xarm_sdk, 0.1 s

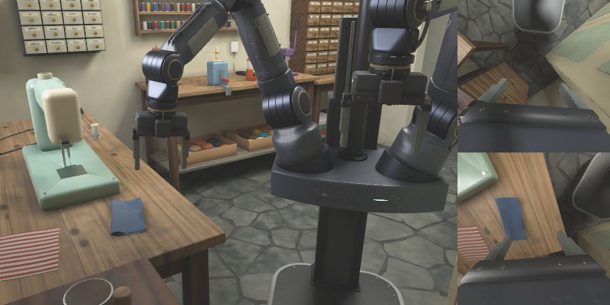R 353 -467 133, 4 -8 -100, -46 88 -9, 97. L 445 -7 249, 0 0 -100, 0 100 0, 110. Camera 1128 -122 463, -91 -21 -34, -23 97 0
right.set_servo_cartesian([353.5, -466.9, 132.9, -175.1, 0.1, -152.2])
right.set_gripper_position(750)
left.set_servo_cartesian([445.3, -7.0, 248.7, 179.9, -0.1, -180.0])
left.set_gripper_position(850)

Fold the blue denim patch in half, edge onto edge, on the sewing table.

right.set_servo_cartesian([352.2, -464.5, 148.5, -177.6, -0.2, -152.2])
right.set_gripper_position(850)
left.set_servo_cartesian([445.5, -7.2, 248.7, 180.0, 0.0, -180.0])
